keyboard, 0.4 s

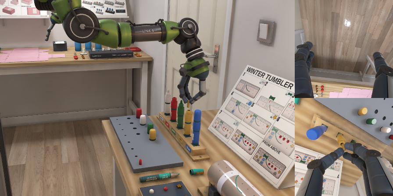R 157 359 1020, -11 99 7, -77 -13 63, 0, tips 0 -8 145, 12 9 146, -12 4 145. L -518 281 1857, 0 100 0, -93 0 -36, 126, tips 0 75 145, 12 -74 147, -12 -74 147. Base. Camera 519, 1 33 94, 100 -2 0

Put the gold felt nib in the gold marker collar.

R> d1 f5 w1
